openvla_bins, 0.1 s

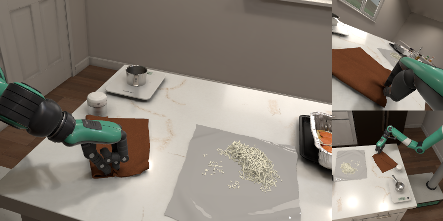R -133 134 740, 11 80 58, 94 -27 19, 0, tips 21 46 153, 25 67 156, 9 54 85. Camera 544, 7 -84 -53

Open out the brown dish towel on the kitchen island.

128 128 128 128 128 128 0 128 128 128 128 128 128 128 128 127
